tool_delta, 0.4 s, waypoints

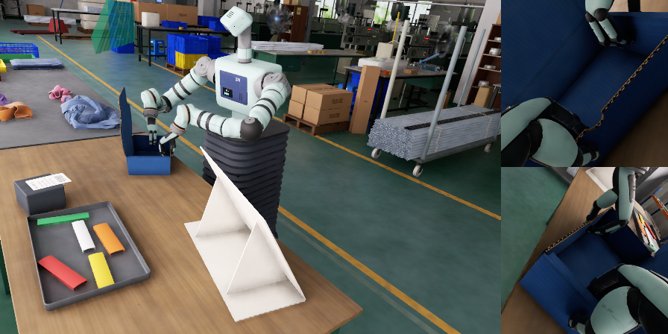R -384 615 1570, -3 99 11, 20 11 -97, 3, tips 13 32 103, 18 47 103, 3 48 103. L -283 616 1434, 17 99 3, 97 -17 16, 0, tips 12 -33 104, 18 -43 104, 3 -43 105. Base. Camera 1462, 4 40 91, 100 -10 0

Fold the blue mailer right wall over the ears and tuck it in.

R475499499499499500497t504531483i498481490m501493497 L497468493500500500500t506463476i498518490m502515490 B500500500
